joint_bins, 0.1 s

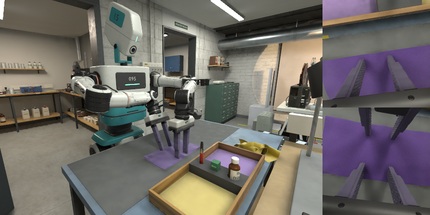R joints 81 14 -98 117 -126 92 105, 405 -1 20, 42 0 -91, 0 -100 0, 52. L joints 87 8 -96 73 89 -83 -115, 502 0 16, 0 0 -100, 0 -100 0, 51. Torso joints 367. Base. Camera 892 -532 364, -68 70 -20, 72 70 -1

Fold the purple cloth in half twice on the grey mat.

128 128 128 129 128 128 128 97 128 128 128 128 128 128 128 98 128 128 128 128
